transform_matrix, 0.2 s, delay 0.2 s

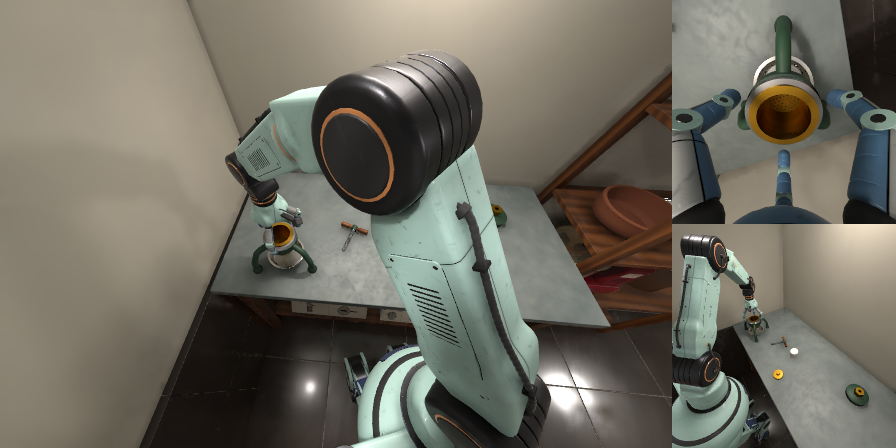R 428 282 148, 0 0 -100, -30 95 0, 106, tips 0 -61 146, 52 31 146, -53 30 146. Base. Camera 43 194 700, 56 -13 -82, -22 -98 0
matrix: -0.954 -0.299 0.000 0.428 -0.299 0.954 0.001 0.282 0.000 0.001 -1.000 0.148; gripper: 0.106; thumb: 0.000 -0.061 0.146; index: 0.052 0.031 0.146; middle: -0.053 0.030 0.146
base: 0.000 0.000 0.000

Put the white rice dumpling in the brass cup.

matrix: -0.954 -0.298 0.000 0.428 -0.298 0.954 0.000 0.282 0.000 0.000 -1.000 0.157; gripper: 0.100; thumb: 0.000 -0.059 0.147; index: 0.050 0.029 0.146; middle: -0.050 0.029 0.146
